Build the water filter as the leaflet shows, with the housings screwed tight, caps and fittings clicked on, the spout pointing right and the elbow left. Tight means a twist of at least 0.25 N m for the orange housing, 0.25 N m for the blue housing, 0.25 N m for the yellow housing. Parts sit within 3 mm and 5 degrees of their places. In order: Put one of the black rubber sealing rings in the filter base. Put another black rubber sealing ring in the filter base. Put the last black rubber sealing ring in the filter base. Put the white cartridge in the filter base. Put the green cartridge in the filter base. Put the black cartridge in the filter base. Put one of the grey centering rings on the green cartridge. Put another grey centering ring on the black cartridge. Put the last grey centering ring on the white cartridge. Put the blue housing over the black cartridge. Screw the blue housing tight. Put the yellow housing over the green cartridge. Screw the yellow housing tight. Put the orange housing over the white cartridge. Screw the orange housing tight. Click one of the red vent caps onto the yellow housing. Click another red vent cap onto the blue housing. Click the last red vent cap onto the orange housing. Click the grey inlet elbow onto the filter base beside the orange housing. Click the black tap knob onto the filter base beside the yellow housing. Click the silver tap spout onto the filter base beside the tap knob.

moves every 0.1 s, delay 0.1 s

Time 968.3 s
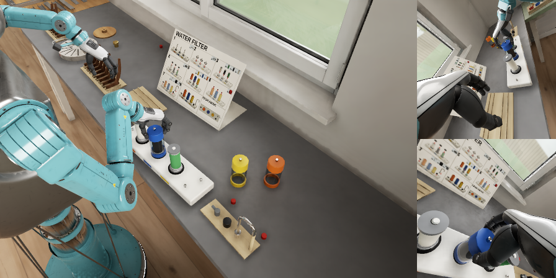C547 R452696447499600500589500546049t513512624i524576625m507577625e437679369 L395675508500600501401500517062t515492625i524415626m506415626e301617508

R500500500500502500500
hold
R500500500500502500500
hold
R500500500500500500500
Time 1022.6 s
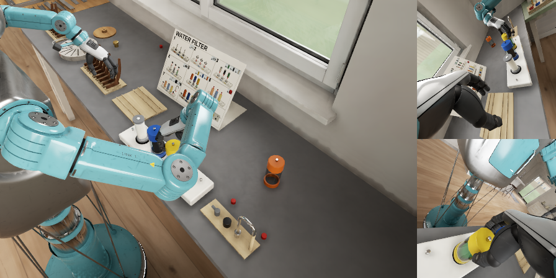C547 R470695428499600500401499512049t514512624i524577625m506576625e480647360 L395675508500600501401500517062t515492625i524415626m506415626e301617508

R500502500500519500500
R500502500500519500500
R500502500500519501500
R500502500500519501500
R500502500500519500500
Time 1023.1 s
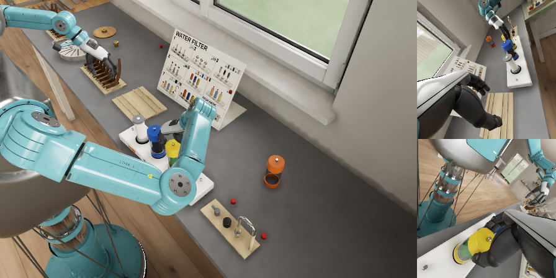C547 R470695428499600500412499548049t514512624i524577625m506576625e479648351 L395675508500600501401500517062t515492625i524415626m506415626e301617508

R500502500500519500500
R500502500500519500500
R500502500500519500500
R499502500500519500500
R500502500500519500500
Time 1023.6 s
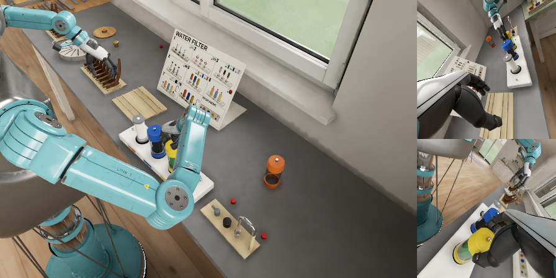C547 R470695428499600500434500575049t514512624i524577625m506576625e478648342 L395675508500600501401500517062t515492625i524415626m506415626e301617508

R500502500500519500500
R500502500500519500500
R500502499500519500500t504529495i499486498
R500502499500519500500
R499502500500519500500
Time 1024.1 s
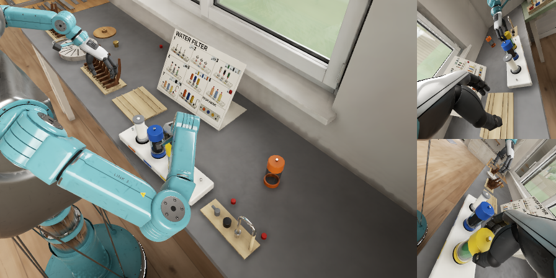C547 R470695428499600500463500593049t514512624i524577625m506576625e476648335 L395675508500600501401500517062t515492625i524415626m506415626e301617508

R499502500500519500500
R499502499500519501500
R499503499500519501500
R499503499500519500500
R499502500500519500500
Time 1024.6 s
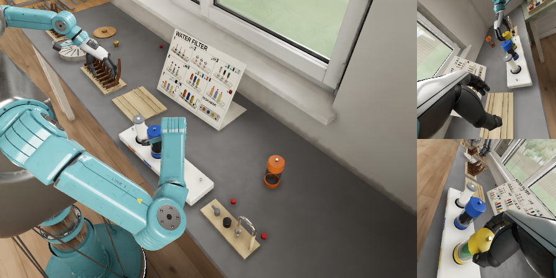C547 R470695428499600501496499600049t514512624i524577626m506576625e474650332 L395675508500600501401500517062t515492625i524415626m506415626e301617508

R499502500500519500500
R499502500500519500500
R499503500500519500500
R499502500500519500500t505529494i498486497
R499502499499519500500
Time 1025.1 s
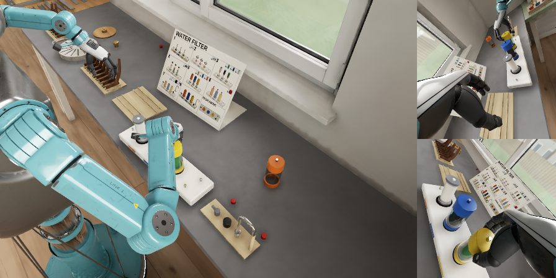C547 R470695428499600501530499595049t513512624i524577626m506576625e470655332 L395675508500600501401500517062t515492625i524415626m506415626e301617508

R499502500499519500500
R498502500500519500500
R498502500500519500500
R499503500500519500500
R499502500500519500500
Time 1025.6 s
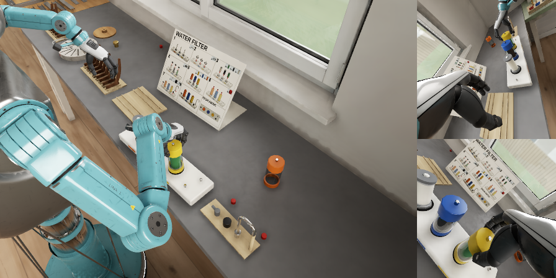C547 R470695428499600501558499582049t514513624i524577625m506577625e464662336 L395675508500600501401500517062t515492625i524415626m506415626e301617508

R498502500499519500500
R498502500499519500500
R498502500500519500500
R498502500500519500500
R498502501499519500500
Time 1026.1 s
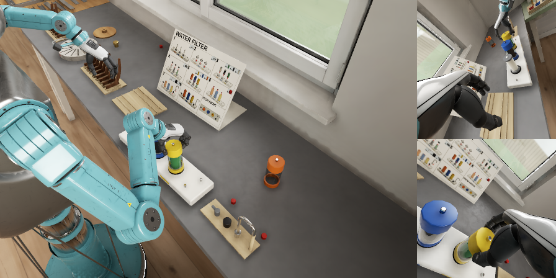C547 R471695428500600502584499554049t514513624i524577625m506577625e458669343 L395675508500600501401500517062t515492625i524415626m506415626e301617508

R499503501499519500500
R499502501500519500500
R499502500500519500500
R499502501499519500500
R498502501499515500500
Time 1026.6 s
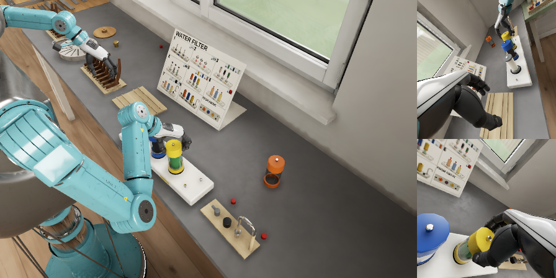C547 R471695427500600502597499523049t514513624i524577625m506577625e452674353 L395675508500600501401500517062t515492625i524415626m506415626e301617508

hold
R499502501500502500500
hold
hold
R500500500
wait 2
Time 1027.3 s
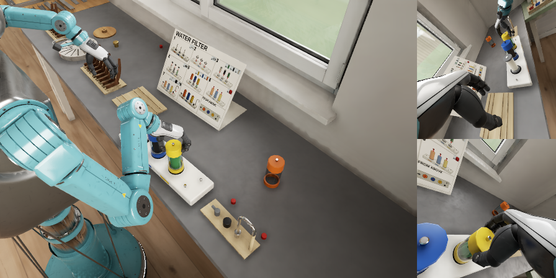C547 R471695427500600501600500509049t515513624i524577625m506577625e449675357 L395675508500600501401500517062t515492625i524415626m506415626e301617508

hold
R499501501t502517498i499491499m501492498
R498501502499500500500t500503500i500498500m500499500
Rt500499500i500501500m500501500
R498501501499500501500t500498500i500501500m500501500
R498501501499500501500t500498500i500501500m500501500
Rt500497500i500502500m500501500
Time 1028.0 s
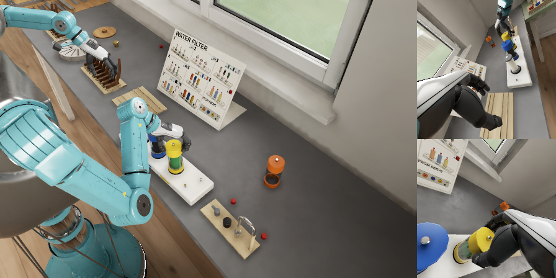C547 R470695427500600500600500509053t514511624i524580626m506579625e449675357 L395675508500600501401500517062t515492625i524415626m506415626e301617508

Rt500494500i500507500m500507500
Rt501490500i500513500m501514500
Rm501515499
R500500500i500506500m501507500
Rt500499500i500501500m500501500
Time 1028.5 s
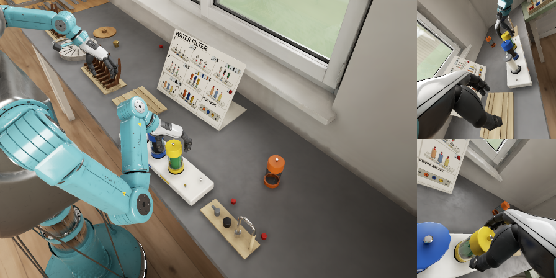C547 R470696428500600500600500509072t515503624i524590626m506590626e449675358 L395675508500600501401500517062t515492625i524415626m506415626e301617508

R500499500499497500500m500498500
R500499500500491500500
R500500500500483500500m500499500
R500500500500476500500
R500500500500471500500
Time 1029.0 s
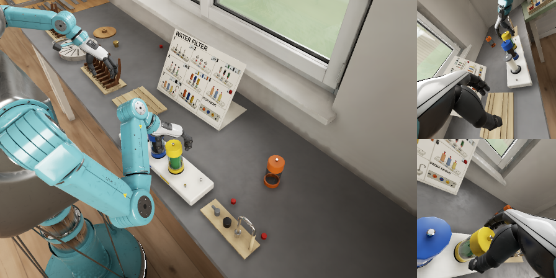C547 R470695428500600499598500522077t515501624i524593626m506593625e451674355 L395675508500600501401500517062t515492625i524415626m506415626e301617508

R500500500500470501500
R500500499500470501500e520483472
R500500500501470501500
R500499500501470500500
R500500500501470500500
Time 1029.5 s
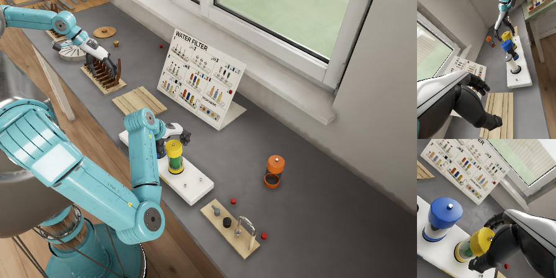C547 R470695428500600499572501569077t515501624i524593626m506593625e460667341 L395675508500600501401500517062t515492625i524415626m506415626e301617508

R501500500500470501500
R501500500500470501500
R501500500501470501500
R500500499501470501500
R500499499500470501500
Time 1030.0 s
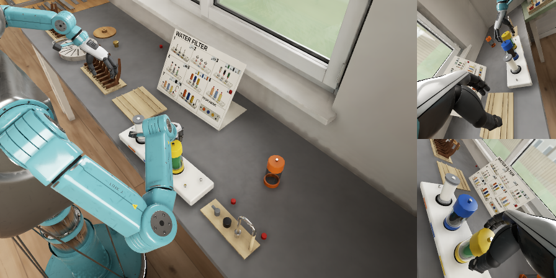C547 R469695428500600499525501597077t515501624i524593626m506593625e469656333 L395675508500600501401500517062t515492625i524415626m506415626e301617508

R501500500500470500500
R501500500500470500500
R500500500500470501500
R500499500500469501500
R500500500500469500500
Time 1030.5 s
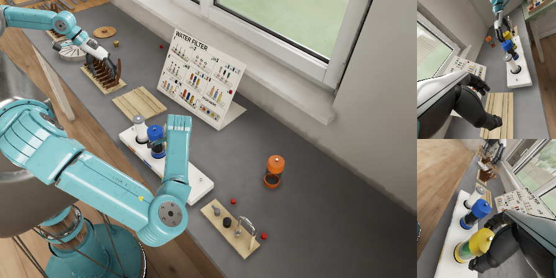C547 R470695428500600499470501595077t515501624i524593626m506593625e475649334 L395675508500600501401500517062t515492625i524415626m506415626e301617508

R500500500500470500500
R499500500500470501500
R500500500500470501500
R500500500500470500500
R500500500500470500500
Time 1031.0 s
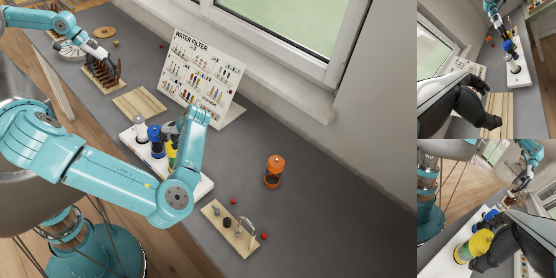C547 R470695427499600499424500565077t515501624i524593626m506593625e478648345 L395675508500600501401500517062t515492625i524415626m506415626e301617508

R500500500500469500500
R500500501500469500500
R500500501500470500500
R500500500500470500500
R500500500500470499500
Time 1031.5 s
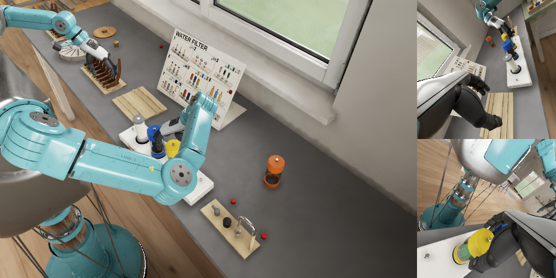C547 R470695428499600500401499515077t515501624i524593626m506593625e479647360 L395675508500600501401500517062t515492625i524415626m506415626e301617508

R500500500500474499500
R500500500500481500500
R500500500500489500500e502493509
hold
hold
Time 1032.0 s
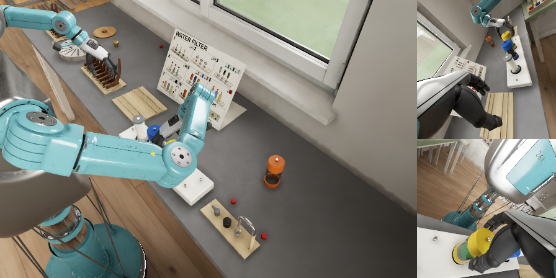C547 R469695427499600500403499474077t515501624i524593626m506593625e479645370 L395675508500600501401500517062t515492625i524415626m506415626e301617508

hold
Rt500506500i500496500m500494500
Rt500512500i500490500m500489500
Rt500512500i500489500m500488500
Rt500511500i500490500m500488500
Rt500499500i500489500m500488500
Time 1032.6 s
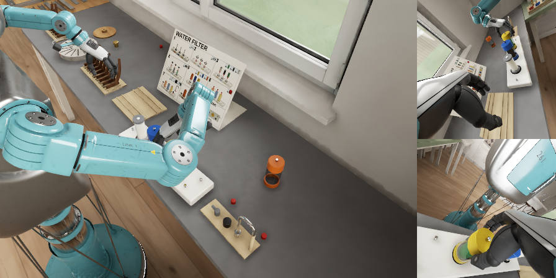C547 R470695427500600500403500474062t515509624i524587626m506585625e480644370 L395675508500600501401500517062t515492625i524415626m506415626e301617508

Ri500488500m500488500
Rt500499500i500498500m500499500
Rt500513499i499498499m500498498
Rt501524497i499495498m500494497
Rt502529495i499489498m500488496
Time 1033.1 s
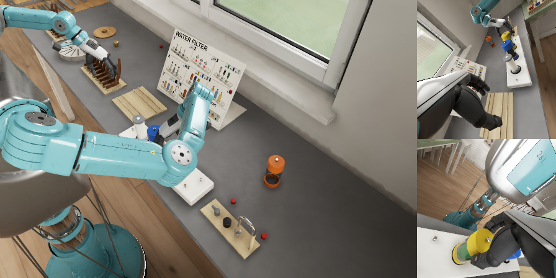C547 R469695427500600500403500474053t515508624i524577626m506576626e480644370 L395675508500600501401500517062t515492625i524415626m506415626e301617508

Ri499487498
Rt502527495i498485498m500485496
hold
Rt502528495
hold
R500500500500501500500
R500501500500507500500
R500501500500514500500
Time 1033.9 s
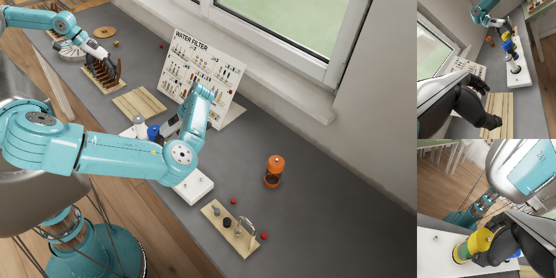C547 R470695428500600500403500475049t515512624i524577626m506577625e480644370 L395675508500600501401500517062t515492625i524415626m506415626e301617508

R500502500500518500500
R500502500500519500500
R500502500500519500500
R500502500500519500500
R500502500500519500500
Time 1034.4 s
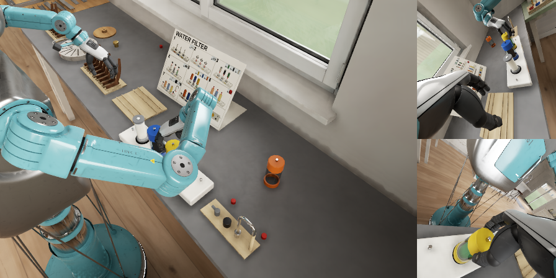C547 R470695428500600500400500505049t514512624i524577626m507577625e480646362 L395675508500600501401500517062t515492625i524415626m506415626e301617508

R500502500500519500500
R500502500500519500500
R500502500500519501500
R500502500500519501500
R500502500500519500500
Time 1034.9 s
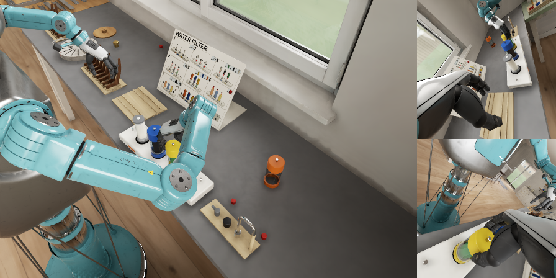C547 R470695428500600500408500538049t514512624i524577626m507577625e480647353 L395675508500600501401500517062t515492625i524415626m506415626e301617508

R500502500500519500500
R500502500500519500500
R500502500500519500500t504528495
R500501499500519500500
R500502499500519500500
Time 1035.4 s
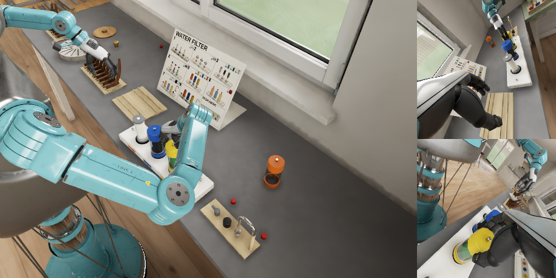C547 R470695428500600500426500568049t514512624i524577626m507577625e479648345 L395675508500600501401500517062t515492625i524415626m506415626e301617508

R500502499500519500500
R500502499500519500500
R500502499500519500500
R500502499500519500500
R500502499500519500500
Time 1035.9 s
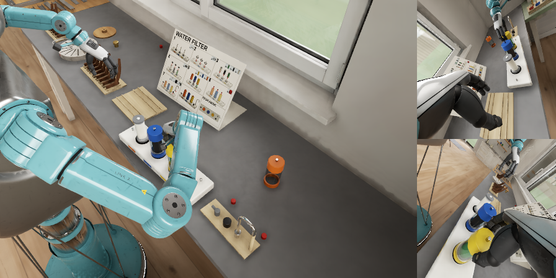C547 R470695428500600500454500589049t514512624i524577626m507577625e477648337 L395675508500600501401500517062t515492625i524415626m506415626e301617508

R500502499500519500500
R500503499500519500500t505528495
R500502499500519500500
R499502499499519500500
R499503499499519500500
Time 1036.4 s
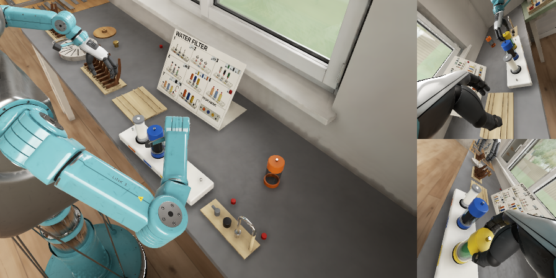C547 R470695428500600500486500599049t515513624i524577626m507577625e475649333 L395675508500600501401500517062t515492625i524415626m506415626e301617508

R499503499500519500500
R499502499500519500500
R499502499500519500500
R499503499500519500500
R499503499500519500500
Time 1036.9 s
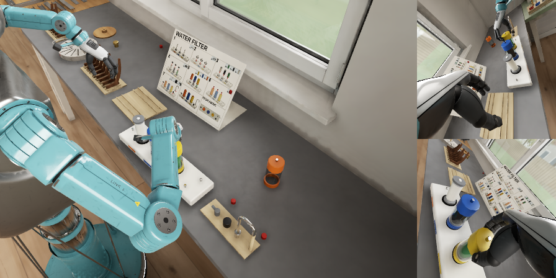C547 R471695428500600500521500598049t515513624i524577626m506577625e471653332 L395675508500600501401500517062t515492625i524415626m506415626e301617508

R499502500499519500500
R499502500499519500500
R499502499500519500500
R499503499500519500500
R498502500499519500500
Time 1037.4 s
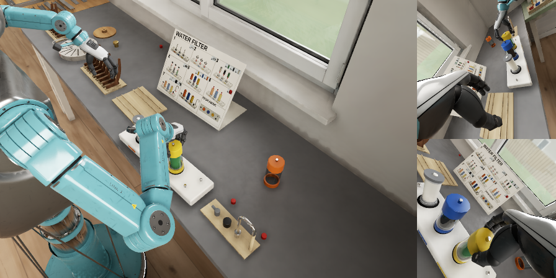C547 R471695428500600500550500587049t516513624i524577626m506576625e466660335 L395675508500600501401500517062t515492625i524415626m506415626e301617508

R498502500499519500500
R499503500500519500500
R499502500500519500500
R499502500499519500500
R498502500499519500500
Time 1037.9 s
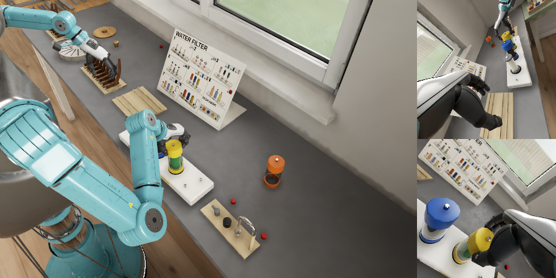C547 R471695428500600500578500562049t516512624i524577626m506576625e460667342 L395675508500600501401500517062t515492625i524415626m506415626e301617508

R498502500500519500500
R499503500500519500500
R499502500499519500500
R499502500499519500500t502528495m499487497
R499502501499518500500
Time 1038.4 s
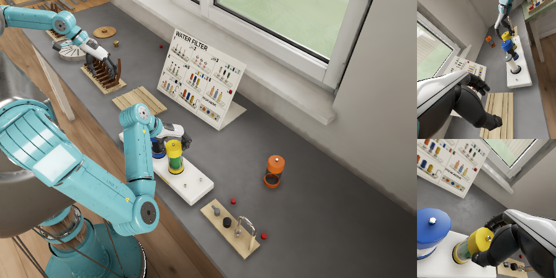C547 R471695427500600500595500532049t516513624i524577626m506576625e454672350 L395675508500600501401500517062t515492625i524415626m506415626e301617508

R499502500500517500500
R499502500500511500500
R499502500499505500500
hold
hold
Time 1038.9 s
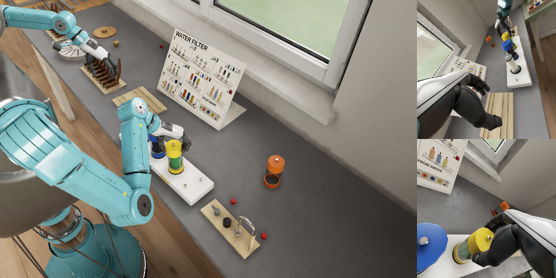C547 R471695427500600500600500509049t515513624i524577626m505576625e450675357 L395675508500600501401500517062t515492625i524415626m506415626e301617508

Rt502521497i499490499m500490498
Rt501507500i500496500m500496500
R498502500t500499500i500501500m500501500
Rt500499500i500501500
R498503501t500498500i500502500m500502500
Rt500498500i500502500m500502500
Rt500495500i500506500m500506500
Rt500491499i499512499m501513499
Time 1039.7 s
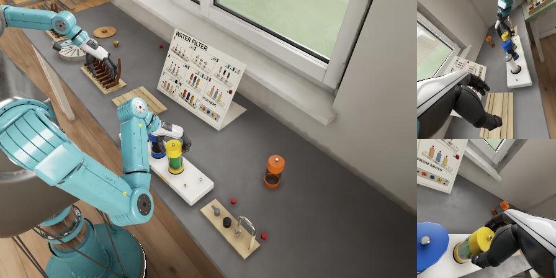C547 R470696427500600500600500508055t515510625i524581626m505580626e450675357 L395675508500600501401500517062t515492625i524415626m506415626e301617508

Rt500491500i500511499m501514499
Rm501508500
Rt501498500i500502500m500502500
R500499500500496501500
R500499500500491501500
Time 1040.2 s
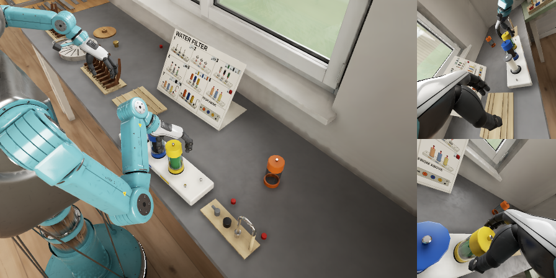C547 R470696428500600499600500509078t515500624i524593625m506594625e450675357 L395675508500600501401500517062t515492625i524415626m506415626e301617508

R500500500500483500500
R500500500500476500500
R500500500500471500500e518488473
R500500500500470500500
R500500500500470500500
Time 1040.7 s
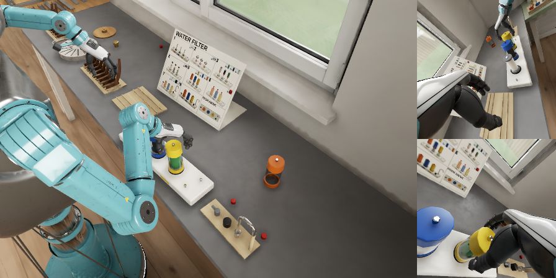C547 R470696428500600499591500542077t515501624i524593625m506593625e455672349 L395675508500600501401500517062t515492625i524415626m506415626e301617508

R500500500501470501500
R500500499501470501500
R500499499500470501500
R500499500500470500500
R500500500501470501500
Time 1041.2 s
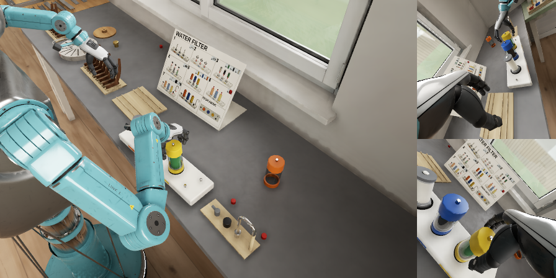C547 R470696427500600499555501583077t515501624i524593625m506593625e464662336 L395675508500600501401500517062t515492625i524415626m506415626e301617508

R501500500501470501500
R501499500500470501500
R501499500500469500500
R500500500500469500500
R500500500500470501500
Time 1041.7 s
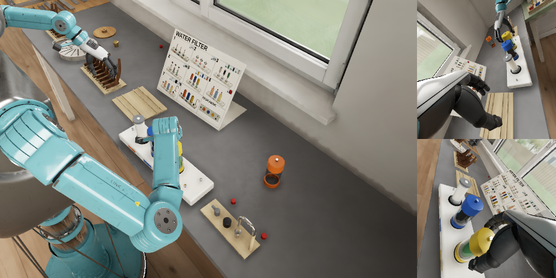C547 R470696428500600499503501600077t515501624i524593625m506593625e473652332 L395675508500600501401500517062t515492625i524415626m506415626e301617508

R500500501500470501500
R500500500500470500500
R500500500500470500500
R500499500500470500500
R500500500500469500500
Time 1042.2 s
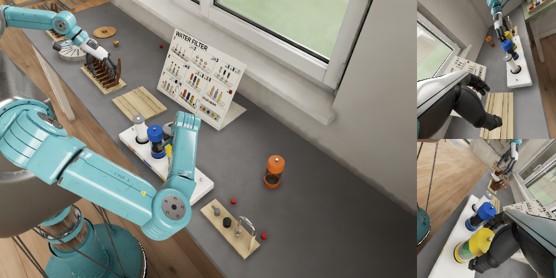C547 R470696428500600499450501587077t515501624i524593625m506593625e477648338 L395675508500600501401500517062t515492625i524415626m506415626e301617508

R499500500500469501500
R500500501500470500500
R500500501500470500500
R500500500500470500500
R500499500500470500500
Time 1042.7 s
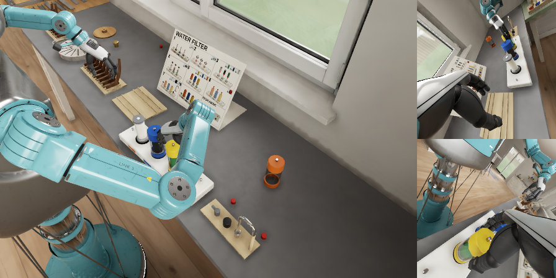C547 R470696428500600500414500552077t515501624i524593625m506593625e479648351 L395675508500600501401500517062t515492625i524415626m506415626e301617508

R500499500500470500500
R500500500499470499500
R500500500499470499500
R500500501500474500500
R500500501500481500500e501493516
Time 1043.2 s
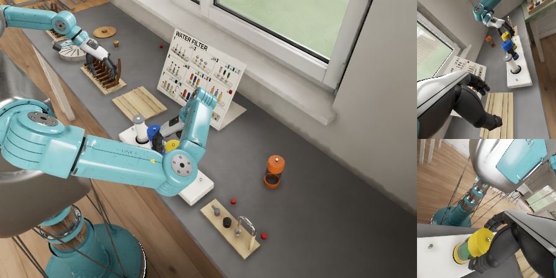C547 R470695427500600500400500499077t515501624i524593625m506593625e480646365 L395675508500600501401500517062t515492625i524415626m506415626e301617508

R500500500500489500500
R500500500500495500500
hold
hold
Rt500504500i500497500m500497500
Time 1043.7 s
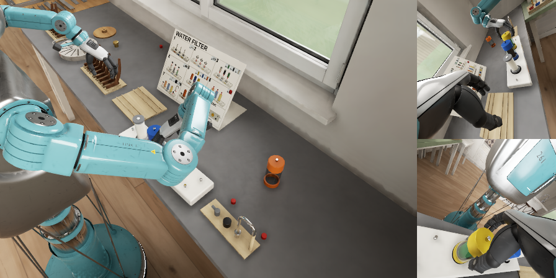C547 R470695428499600500404499474077t515501624i524593625m506593625e480644370 L395675508500600501401500517062t515492625i524415626m506415626e301617508

Rt500510500i500491500m500491500
Rt500513500i500487500m500488500
Rt500513500i500487500m500488500
Rt500511500i500488500m500488500
Rt500498500m500488500
Rt500503500i500498500m500499500
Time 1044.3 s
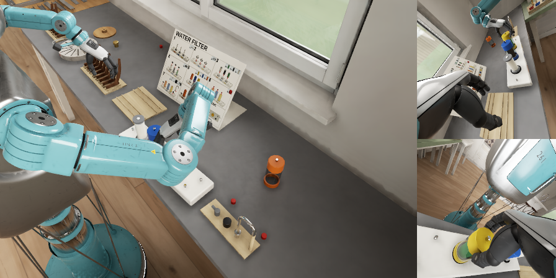C547 R470695428500600500403500474053t515512624i524580625m506580625e480644370 L395675508500600501401500517062t515492625i524415626m506415626e301617508

Rt500515498i499495499m500496498
Rt501527496i499491498m500493497
Rt502528495i499488498m500490497
Rt502528495i499485498m500487497
hold
R499500500500504500500
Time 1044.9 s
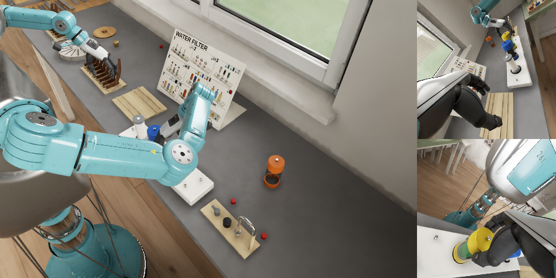C547 R470695428500600500403500474050t516513624i524578625m506578625e480644370 L395675508500600501401500517062t515492625i524415626m506415626e301617508

R500501500500511500500
R500502500500516500500
R500502500500517500500
R500502500500518500500
R500502500500518500500
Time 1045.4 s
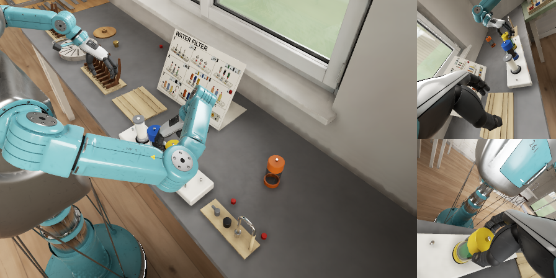C547 R470695428500600500400500493050t515513624i525577625m506577625e480645365 L395675508500600501401500517062t515492625i524415626m506415626e301617508

R500502500500518500500
R500502500500518500500
R500502500500518500500
R500502500500518500500
R500502500500518500500
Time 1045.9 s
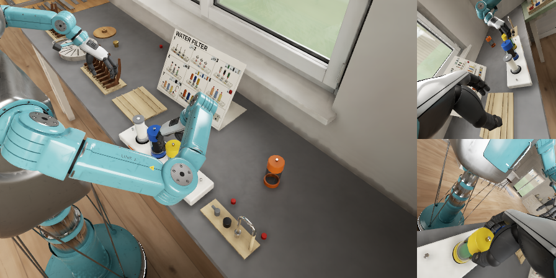C547 R470695428500600500403500525050t515512624i525577625m506577625e480647357 L395675508500600501401500517062t515492625i524415626m506415626e301617508

R500502500500518500500t504529495
R500502500500517500500
R500502500500517500500
R499502499500518500500
R499502499500518500500
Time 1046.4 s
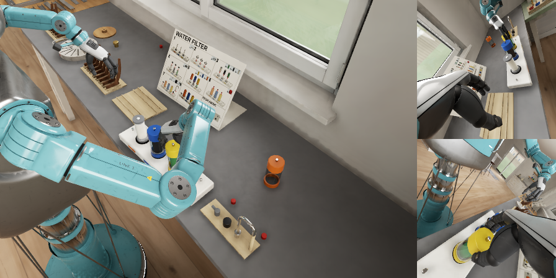C547 R470695428500600500416500554050t516512625i525577625m506577625e479648349 L395675508500600501401500517062t515492625i524415626m506415626e301617508

R500502499500518500500
R500502500500518500500
R499502500500518500500
R499502499500518500500
R499502499500518501500
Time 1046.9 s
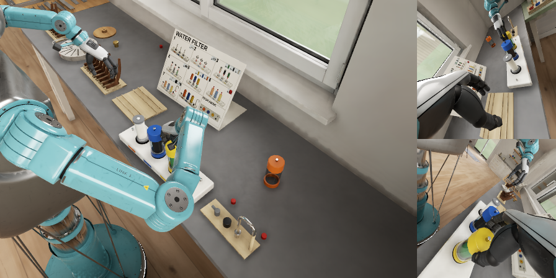C547 R470695428501600500438500579050t516512625i525577625m506577625e478648341 L395675508500600501401500517062t515492625i524415626m506415626e301617508

R499502499500517501500
R499502500500517500500
R499502500500518500500
R499502499500518500500
R499502499500518500500
